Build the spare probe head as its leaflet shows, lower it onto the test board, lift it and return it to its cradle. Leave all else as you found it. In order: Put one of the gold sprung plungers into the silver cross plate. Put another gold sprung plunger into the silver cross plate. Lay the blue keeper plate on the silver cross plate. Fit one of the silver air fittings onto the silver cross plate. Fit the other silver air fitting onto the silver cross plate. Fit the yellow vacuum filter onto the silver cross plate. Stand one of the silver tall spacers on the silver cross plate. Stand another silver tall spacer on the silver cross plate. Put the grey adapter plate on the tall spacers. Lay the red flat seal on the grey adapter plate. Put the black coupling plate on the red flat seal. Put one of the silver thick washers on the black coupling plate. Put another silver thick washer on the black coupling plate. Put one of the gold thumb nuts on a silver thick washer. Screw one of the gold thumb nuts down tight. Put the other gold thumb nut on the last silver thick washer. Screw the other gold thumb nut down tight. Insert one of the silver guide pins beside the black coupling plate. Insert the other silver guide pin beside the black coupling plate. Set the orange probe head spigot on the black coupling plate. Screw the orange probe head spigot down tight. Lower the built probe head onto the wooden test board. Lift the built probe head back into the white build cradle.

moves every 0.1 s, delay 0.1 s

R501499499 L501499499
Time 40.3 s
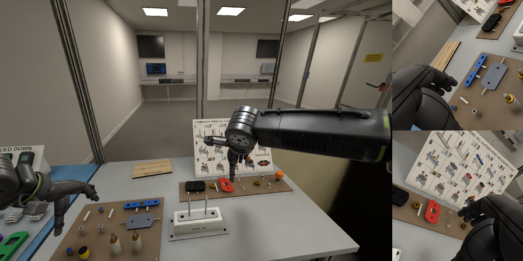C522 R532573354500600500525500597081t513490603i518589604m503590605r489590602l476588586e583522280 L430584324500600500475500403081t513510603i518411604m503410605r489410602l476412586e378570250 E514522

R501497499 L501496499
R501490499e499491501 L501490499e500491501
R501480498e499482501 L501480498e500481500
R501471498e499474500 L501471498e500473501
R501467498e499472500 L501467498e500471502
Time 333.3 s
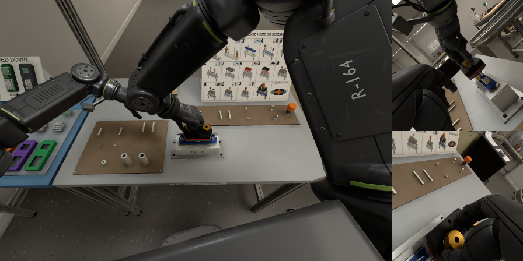C554 R498600328500600500593500537025t512520605i521557605m506557605r492534549l483532546e530508307 L463601342543590494411543512046t512501603i513421603m505464562r492467555l482468550e401564281 E487553

R501498498500427500500t500495500r499501504l500500503e535486500
R501499497500426500500t500498500i499503500m500502500e553500512
R501499498500426500500r500499503
R501500498500426501500r500499503l500500501e578521520
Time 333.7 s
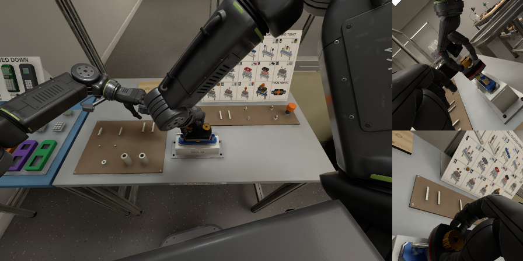C554 R498600329501600500537500593034t512516605i520563605m506562605r491534552l482532549e541504308 L463601343543590494411543512046t512501603i513421603m505464562r492467555l482468550e401565281 E487553

R501500498500427501500r500500502e590537520
R501499498500427501500e597552516
R502499499500427501500r500501501l500501501e592556507
R503499500500428501500r500500501e574546498
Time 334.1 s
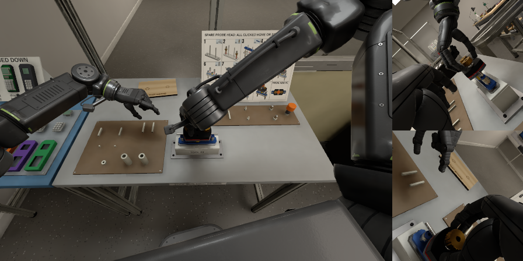C554 R498600328501600499458501591034t512516605i520563605m506562605r492534555l482532549e567513314 L463601342543590494411543512046t512501603i513421603m505464562r492467555l482468550e400564281 E487553

R503500500500434501500
R501499501501441502500e522504492
R499498502501447502500e513510498
R498498502500449502500e515534505
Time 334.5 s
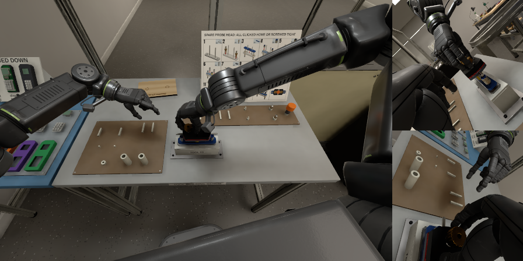C554 R498601327502600500408502539034t512516605i520563605m506562605r492534556l482533550e585523313 L463601342542590494410543512046t512501603i513421603m505464562r492467555l482468550e400564281 E487553

R499498502500449502500
R500499500499445502500
R501499499498438501500
R500499498498432501500
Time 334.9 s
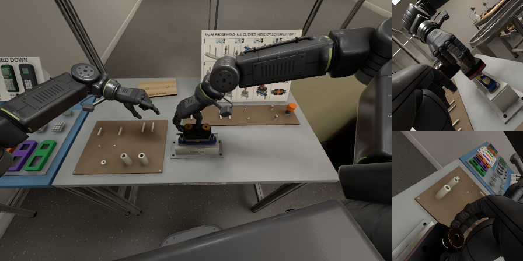C554 R498600329502600501402502482034t512516605i520563605m506562605r492534556l482533550e589534315 L463601342542590494410543512046t512501603i513421603m505464562r492467555l482468550e400564281 E487553

R499499498498428501500e459528521
R498499497498426501500e448514520
R498499497499425501500e435484516
R498499497499429500500e421448506
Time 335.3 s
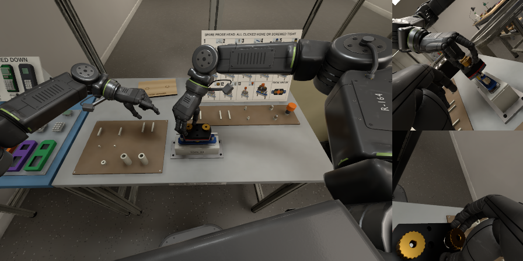C554 R498600328500600500452500412034t512516605i520563605m506562605r492534556l482533550e574543323 L463601342542590494410543512046t512501603i513421603m505464562r492467555l482468550e400564281 E487553

R499498498500440500500e416428494
R500497501501457499500e425432485
R502497502501475499500e449456486
hold
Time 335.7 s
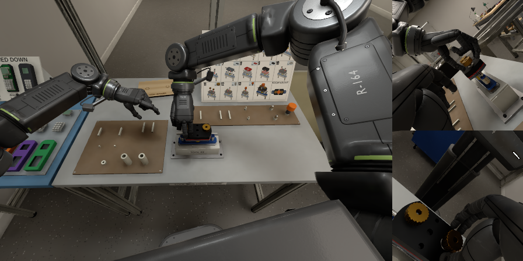C554 R498600327499600499504499400034t512516605i520563605m506562605r492534556l482533550e556527322 L463601342543590494411543512046t512501603i513421603m505464562r492467555l482468550e401564281 E487553

hold
hold
hold
hold
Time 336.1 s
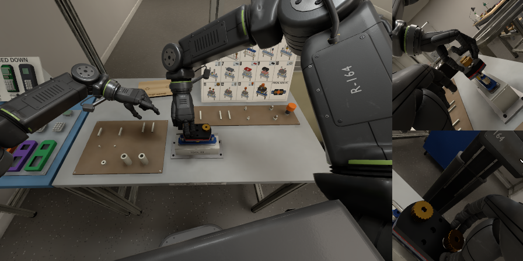C554 R498600328500600500511500401034t512516605i520563605m506562605r492534556l482533550e549521319 L463601342543590494411543512046t512501603i513421603m505464562r492467555l482468550e400564281 E487553

hold
hold
R500499499
hold
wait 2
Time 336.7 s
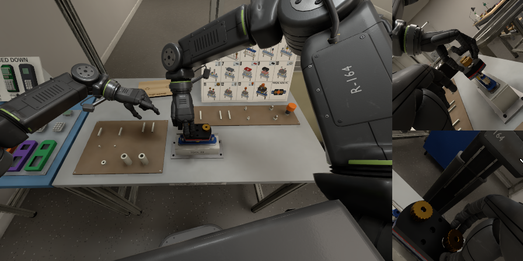C554 R498600328500600500510500401034t512516605i520563605m506562605r492534556l482533550e549521319 L463601342543590494411543512046t512501603i513421603m505464562r492467555l482468550e400564281 E487553

Rt500502500i500498500m499498500
R501499499501501500500t500506500i500495500m499494500
Ri500495500
R501499499500502500500t500505500i500495500m500494500
R501500499500504500500t500505500i500494500m500496500e505506503
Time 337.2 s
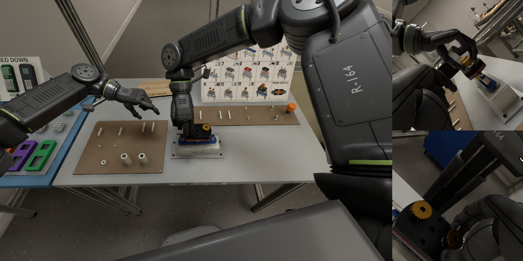C554 R498600328500600500510500400024t512521605i520558605m505557606r492534556l482533550e549521319 L463601342543590494411543512046t512501603i513421603m505464562r492467555l482468550e400564281 E487553

R501500499500508500500t501505499i500498499m500498499e510508504
R501500499500515500500t501511497i500496499m500495498r500500498l500500498e519512505
R501500499500524500500t502515495i499494498m500494497l501500498e528516506
R501500499500541500500r500500497e547521505
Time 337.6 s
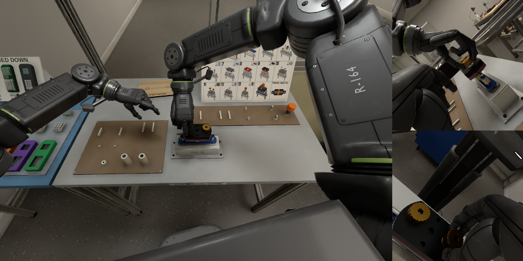C554 R498600328500600500499500400020t512523604i520556605m505555605r492534555l482533549e552523320 L463602342543590494411543512046t512501603i513421603m505464562r492467555l482468550e401564281 E487553

R502499499500556501500t502515496i499492498m500492497l501500498e563526502
R502499499501567501500t502516495i499491497r500500498e571528497
R502499499500572501500t503518494i499490497m500491497r500500498l500500498e571524490
R501499499500574501500t504520493m500490496r500500498l500500498e559511485
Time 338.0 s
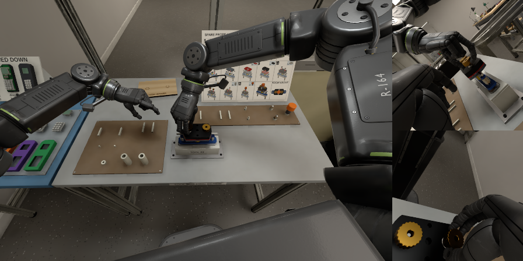C554 R498600328501600501443502418019t511523604i520555605m505554605r492534552l483533547e569529321 L463601342543590494411543512046t512501603i513421603m505464562r492467555l482468550e400564281 E487553

R501499499500573502500r500500498
R501499498500567502500t505520493i498490497r500500498l500500498e524471480
R500499498501560502500r500500498
R500499498500552502500e468428477
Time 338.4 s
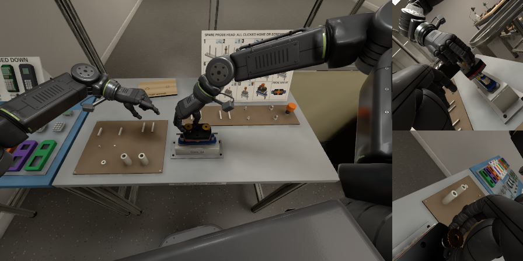C554 R498600329502600501401502483018t511524604i521555605m506555605r492533550l482533545e584528316 L463601342543590494411543512046t512501603i513421603m505464562r492467555l482468550e400564281 E487553

R501498497500542501500e463436479
R501498497500533501500t505521493r500501499l500501499e477464487
R500499497500527500500
R500499498500524501500
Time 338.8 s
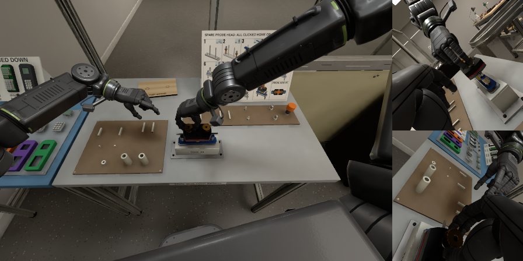C554 R498600328501600500405501530019t512523604i520555605m506554605r492534548l482534544e577509309 L463601343543590494411543512046t512501603i513421603m505464562r492467555l482468550e401564281 E487553

R501499499501524501500e519530511
R501499500501526500500r500501499l500501499
R500499499501538500500
R500499499501553500500e481515515
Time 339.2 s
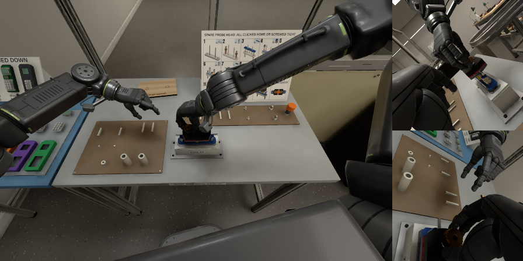C554 R498600328500600499416501555019t513524604i520556605m506554605r492535548l482535543e581516311 L463601342542590494410543512046t512501603i513421603m505464562r492467555l482468550e400564281 E487553

R500499499501566500500
R499499499501571500500e441494514
R499499498501573500500e420475502
R499498499502574499500e412464491
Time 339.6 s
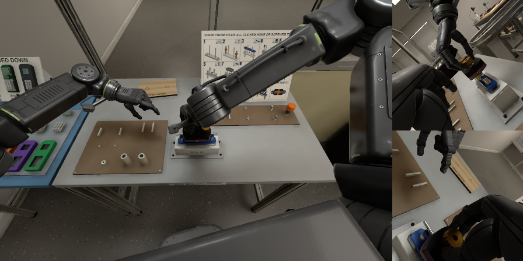C554 R498600328499600498481502598019t513524604i520555605m506554605r492535547l482535543e567518317 L463601342542590494410543512046t512501603i513421603m505464562r492467555l482468550e400565281 E487553

R499498499502574498500e411463481
R499498499502574498500e417470475
R500498499501574499500e427479474
R500498500501574499500
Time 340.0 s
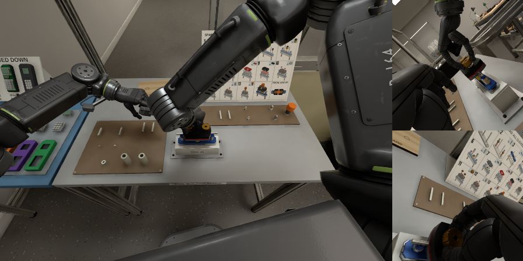C554 R498600328500600499550501586019t513524604i520556605m506554605r492535547l482535543e547509313 L463601343543590494411543512046t512501603i513421603m505464562r492467555l482468550e401564281 E487553

R500498500501574499500e456504490
R500499499500573499500e462506490
R501499499500564500500e466503488
R500498499500552500500e473502488
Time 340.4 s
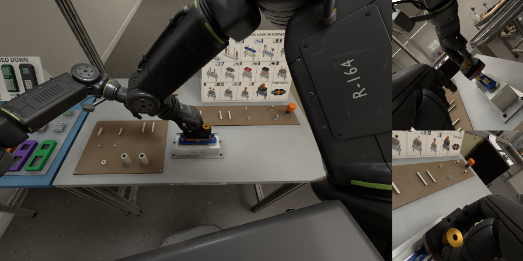C554 R498600328500600500597500522019t513524604i520556605m506554605r492535547l482535543e531508308 L463602343543590494411543512046t512501603i513421603m505464562r492467555l482468550e401564281 E487553

R501498499500533500500
R501498500500517500500
hold
hold
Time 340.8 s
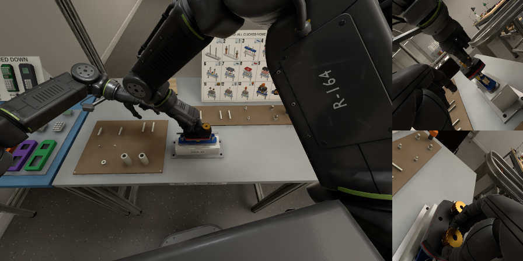C554 R498600328500600500599500485019t514524604i520556605m506554605r492535547l482535543e525508305 L463601342543590494411543512046t512501603i513421603m505464562r492467555l482468550e401564281 E487553

hold
Rt503520493m499492497r499501500
hold
hold
R503498499
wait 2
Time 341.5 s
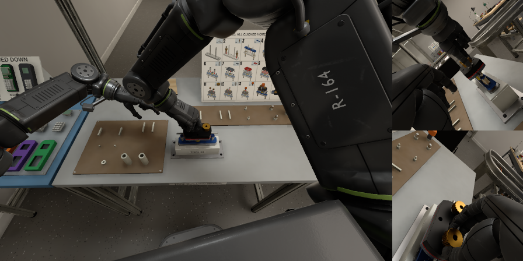C554 R498600328500600500599500485019t513524604i520556605m505554605r491536547l482535542e524508305 L463601342543590494411543512046t512501603i513421603m505464562r492467555l482468550e401564281 E487553

R502498500
hold
hold
R502499499500498500500t502517495i498491498m500493498
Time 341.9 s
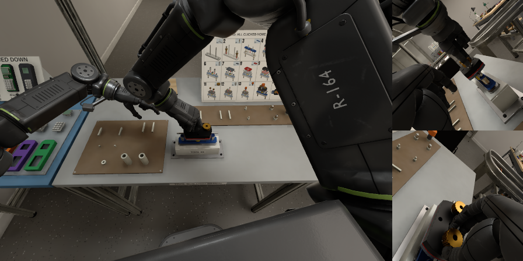C554 R498600328500600500599500485019t513524604i520556605m505554605r491536547l482535542e525508305 L463601342543590494411543512046t512501603i513421603m505464562r492467555l482468550e401564281 E487553

R502499499500493500500t501507498i499496499m500497499
R502499499500484500500t500499500i500501500m500501500e506500504
R502499499500472500500t500499500e513501508
R502499499500456500500t500499500i500502500m500502500e523502513
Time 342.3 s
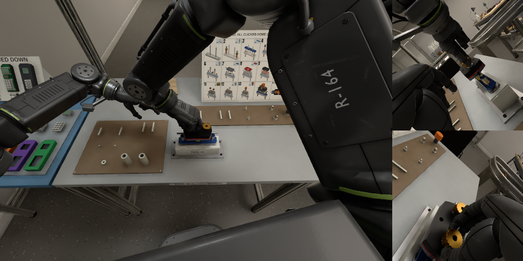C554 R498600328500600500600500495021t514521604i520557605m505554605r491536547l482535542e525508305 L463601342543590494411543512046t512501603i513421603m505464562r492467555l482468550e401564281 E487553

R501499499500442500500t500499500i500503500m500503500e527498510
R501499499500432500500t500497500i500505500m500505500
R500499499500428501500t499496500m500506500r500499504l500499501
R500499498500427500500t498496500r500499503l500498504e537488501
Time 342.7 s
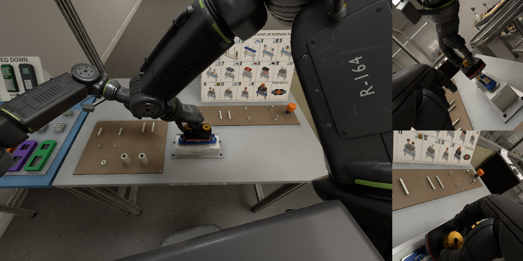C554 R498600329501600500584500554028t514519605i520560605m505559605r491536547l482535543e533507308 L463601342543590494411543512046t512501603i513421603m505464562r492467555l482468550e401564281 E487553

R500499497500427500500t499498500r500498506l500499503e552500511
R501499498500427500500t499500500l501499505e564508515
R501500498500426501500r500499504e578521520
R501500498499426501500l501499503e591538520
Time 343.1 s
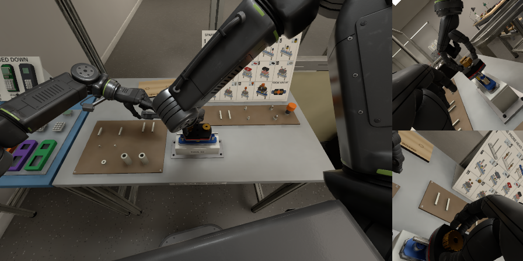C554 R498600329501600500518500598033t513516605i520562605m505562605r491534553l482533547e547505310 L463601343543590494411543512046t512501603i513421603m505464562r492467555l482468550e401564281 E487553

R502500498500426501500r500500502e596552516
R502500499500427501500l500500501e590555507
R503500500500428501500l500500501e573546498
R503500500500434501500
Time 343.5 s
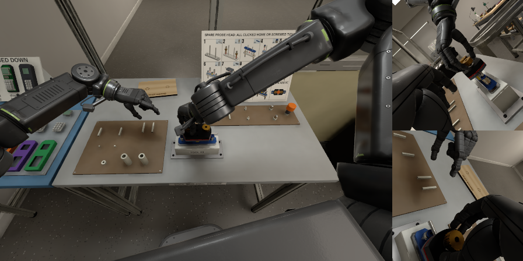C554 R498600328502600499440502580033t513516605i520562605m505562605r491534556l482533549e574518315 L463601342543590494410543512046t512501603i513421603m505464562r492467555l482468550e400565281 E487553

R501499500500442502500
R500498501500448502500e515511497
R498498502500449502500e516535505
R499498502500447502500
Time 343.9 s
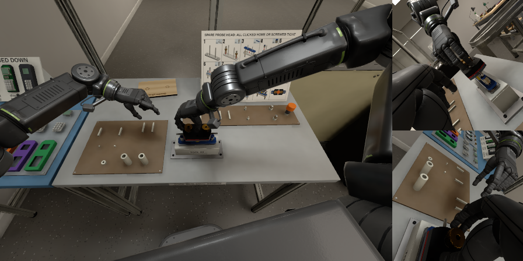C554 R498600328503600500404503526033t513517605i520562605m505562605r491534556l482533550e586523313 L463601343543590494411543512046t512501603i513421603m505464562r492467555l482468550e400564281 E487553

R500499500499442502500
R501499499498436502500
R500499498498431501500
R499499498498428501500e457525521
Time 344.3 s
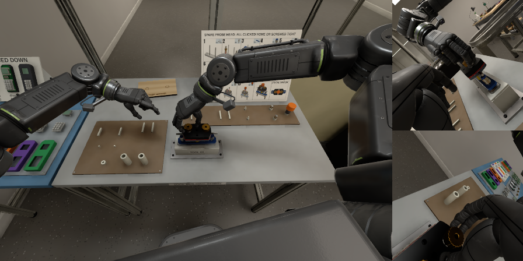C554 R498600329502600501407502463033t513517605i520562605m505562605r491534556l482533550e588538317 L463601342542590494410543512046t512501603i513421603m505464562r492467555l482468550e400564281 E487553

R498499497498426501500e444505520
R498499497498426501500e433477515
R498499497499430500500e420445505
R499498498500442499500e416429493
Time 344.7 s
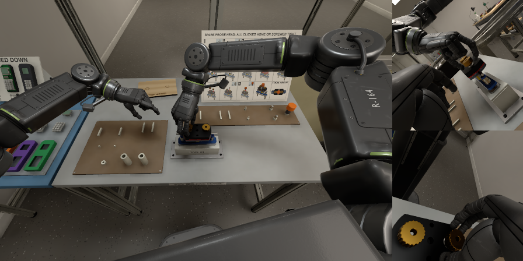C554 R498600328499600500464500407033t513517605i520562605m505562605r491534556l482533550e573542323 L463601342542590494410543512046t512501603i513421603m505464562r492467555l482468550e400564281 E487553

R500497500501458499500e427434484
R502497502501477499500
hold
hold
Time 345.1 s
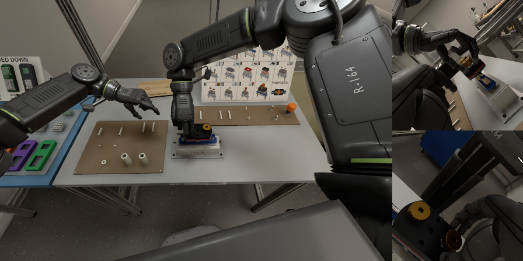C554 R498600328500600500509500400033t513517605i520562605m505562605r491534556l482533550e551523320 L463601342543590494411543512046t512501603i513421603m505464562r492467555l482468550e401564281 E487553

hold
hold
hold
hold
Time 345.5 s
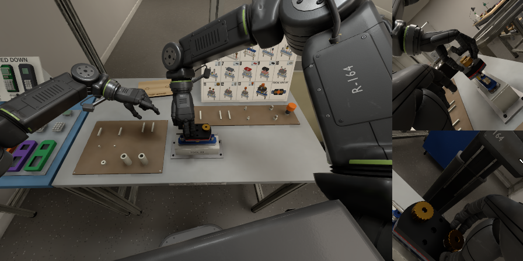C554 R498600328500600500510500400033t513517605i520562605m505562605r491534556l482533550e549521319 L463601342543590494411543512046t512501603i513421603m505464562r492467555l482468550e400564281 E487553

R500500498
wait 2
R500500499t500506500i500495500m500495500
hold
Ri500495500m500495500
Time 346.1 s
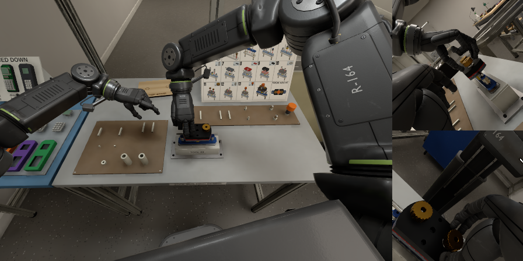C554 R498600328500600500510500400031t513517605i520561605m505561605r491534556l482533550e549521319 L463601342543590494411543512046t512501603i513421603m505464562r492467555l482468550e400564281 E487553

R501499499500502500500t500505500i500495500m500495500
R501499499500504500500t500503499i500499500m500499500e505505502
R501499499500508500500t501511497i499496499m500496498r500500498l500501499e509506503
R501500499501515500500t502518494i498493498m500493497l501500498e518511505
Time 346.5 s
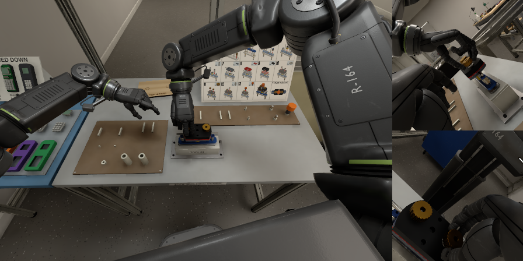C554 R498600328500600500508500400022t513522605i520556606m505556606r491534556l482533550e550522320 L463601342543590494411543512046t512501603i513421603m505464562r492467555l482468550e401564281 E487553

R501500499501525500500t502520493i498491497m500492496r500500497e529515506
R501500498501541500500t502520493i499489497m500490496l501500498e547522506
R501499498500556501500r500500498l501500498e562528503
R501499498500567501500m499491497r500500498e571529497
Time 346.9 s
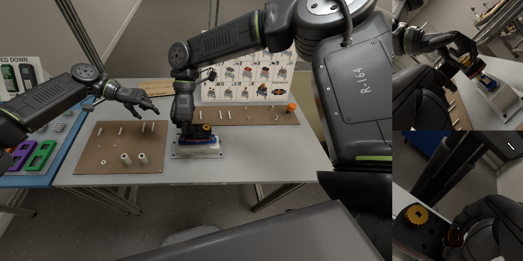C554 R498600328501600501484501401019t512524604i520555605m506555604r491534553l483533548e558525321 L463601342543590494411543512046t512501603i513421603m505464562r492467555l482468550e401564281 E487553

R501499499500572501500t503520493i498491497r500500498l500500498e570525490
R501499499500574501500
R500499499500572502500t505520493r500500498l500500498
R500499499500564502500e523471481
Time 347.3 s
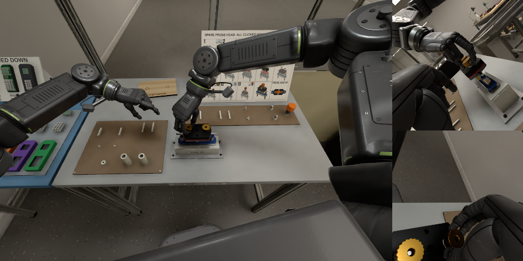C554 R498600328502600501420502439018t511524604i520555605m505555605r492533551l482533546e579532319 L463601342543590494411543512046t512501603i513421603m505464562r492467555l482468550e400564281 E487553

R499499498500554502500r500501498l500501498
R499499498500546502500
R500499499501539501500e464436480
R501499498500533500500r500501498l500501499e470454484
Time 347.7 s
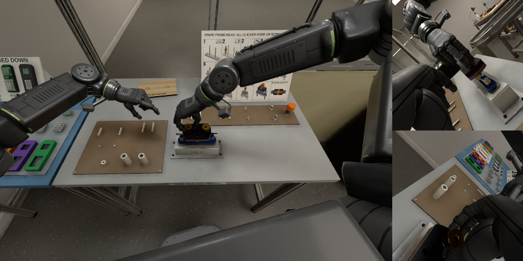C554 R497601328501600500400501501019t513524604i520555605m505554605r492534549l482534544e582520313 L463601343542590494410543512046t512501603i513421603m505464562r492467555l482468550e400565281 E487553

R501499497500528500500
R500499497499525500500
R500499499500524501500e519527510
R500499500501524501500e519533512
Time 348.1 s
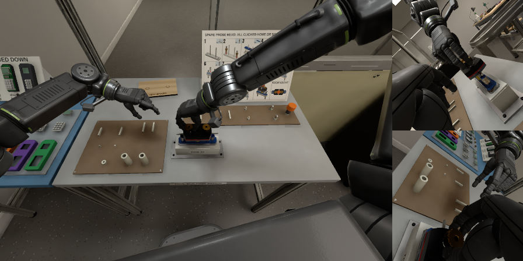C554 R498600328501600500406501534019t513524604i520555605m505555605r492535547l482535543e578510309 L463601343543590494411543512046t512501603i513421603m505464562r492467555l482468550e401564281 E487553

R500499500501529500500e517538514
R500499499501543500500e503537517
R500499499500558500500
R500499499501569500500e456507519
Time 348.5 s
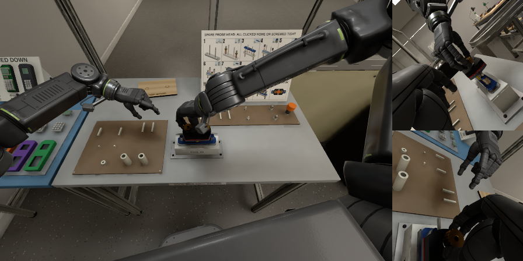C554 R498600328501600500421501562019t513524604i520555605m505555605r492535547l482535543e582521313 L463601342542590494410543512046t512501603i513421603m505464562r492467555l482468550e400564281 E487553

R500499499501573500500e430479510
R499499498501574500500e412457496
R500499499502574499500e406451483
R500498499502575498500e410459476
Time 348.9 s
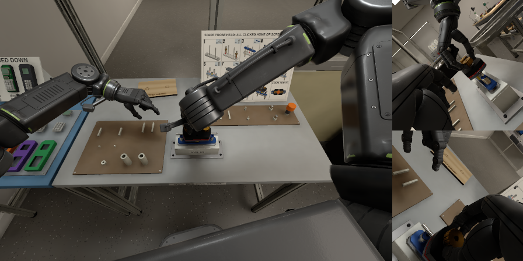C554 R498601328499600498487502599019t513524604i520555605m505555605r492535547l482535543e565518317 L463601342542590494410543512046t512501603i513421603m505464562r492467555l482468550e400565281 E487553

R501498499501575498500e419471473
R501498500501575499500e434487479
R501498500501575499500e450500488
R501498499500575499500e459506491
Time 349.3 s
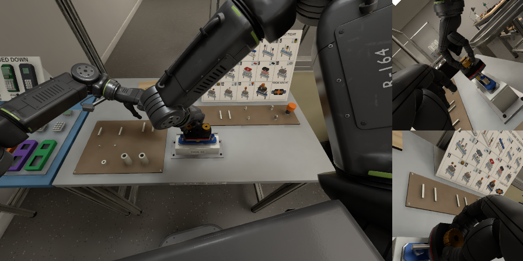C554 R498600329500600500571500570019t513524604i520555605m505555605r492535547l482535543e536507309 L463601343543590494411543512046t512501603i513421603m505464562r492467555l482468550e401564281 E487553

R501499498500571500500t502520494i499490497r500501500e463506490
R501499497500561500500e469503488
R500498497500546500500e476502490
R500498498500528500500
